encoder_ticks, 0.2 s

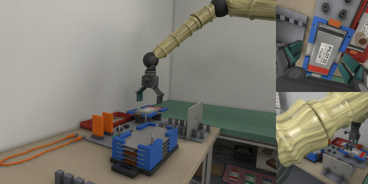R joints 117 38 27 88 -59 -48 -47, 808 -385 945, 0 1 -100, 96 -29 -1, 112. Torso joints 774. Base. Camera 596 612 1130, 27 -96 -13, -96 -27 3
3374,2476,2354,3051,1374,1497,1513,112,774,0,0,2048

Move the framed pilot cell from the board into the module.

3364,2483,2356,3028,1376,1493,1491,112,774,0,0,2048
